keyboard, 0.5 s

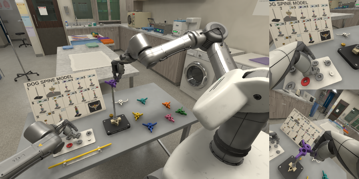R -93 319 641, -14 99 -1, -70 -9 71, 0, tips 18 44 134, 18 59 136, 7 49 68, -11 46 60. L -322 584 511, 44 87 23, 47 0 -88, 21, tips 14 -25 134, 17 -76 136, 7 -47 81, -11 -43 71. Base. Camera 1394, 0 51 86, 100 0 0

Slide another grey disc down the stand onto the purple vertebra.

R> a1 f24 s1 L> x1
